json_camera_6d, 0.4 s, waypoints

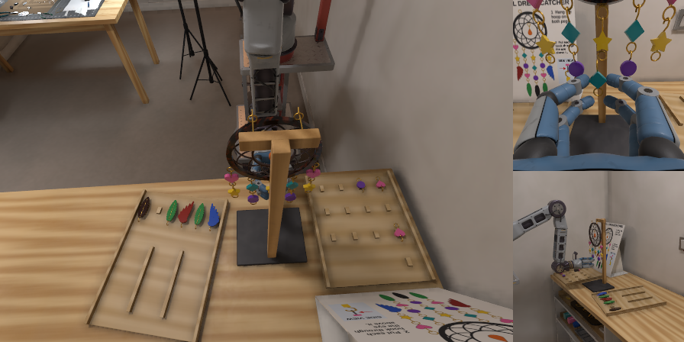R 41 50 633, 6 84 -54, -100 6 -2, 22, tips 18 -20 147, 18 18 146, -18 15 145, -18 -15 145. Base. Camera 1551, -2 -56 -83
{"arm": {"position": [0.041, 0.050, 0.633], "rotation": [-0.019, -0.537, -0.843, -0.998, 0.065, -0.019], "gripper": 0.022, "thumb": [0.018, -0.020, 0.147], "index": [0.018, 0.018, 0.146], "middle": [-0.018, 0.015, 0.145], "ring": [-0.018, -0.015, 0.145]}, "base": [0.000, 0.000, 0.000]}

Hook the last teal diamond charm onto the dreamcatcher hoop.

{"arm": {"position": [0.034, 0.057, 0.624], "rotation": [-0.017, -0.559, -0.829, -0.998, 0.059, -0.019], "gripper": 0.007, "thumb": [0.018, -0.016, 0.145], "index": [0.018, 0.014, 0.145], "middle": [-0.018, 0.016, 0.145], "ring": [-0.018, -0.015, 0.145]}, "base": [0.000, 0.000, 0.000]}
